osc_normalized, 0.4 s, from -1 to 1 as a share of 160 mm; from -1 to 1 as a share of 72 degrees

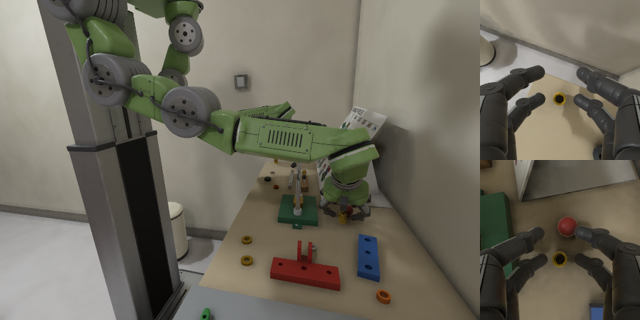R 603 -16 37, 9 61 -79, 99 -15 -1, 32, tips 18 -24 147, 18 24 146, -18 25 147, -18 -24 147. L 349 474 62, -23 57 -79, 93 36 0, 35, tips 19 26 147, 18 -25 147, -18 -26 147, -18 25 147. Base. Camera 513 -601 345, -30 91 -28, 95 29 -6

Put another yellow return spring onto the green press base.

[0.001, 0.003, -0.016, 0.000, 0.000, 0.000, 0.83, 0.000, 0.038, 0.000, 0.000, -0.037, -0.002, 0.000, -0.044, 0.000, 0.000, 0.042, -0.005, 0.000, 0.000, 0.000, 0.000, 0.000, 0.000, 0.45, 0.000, 0.000, 0.000, 0.000, 0.000, 0.000, 0.000, 0.000, 0.000, 0.000, 0.000, 0.000, 0.000, 0.000, 0.000]
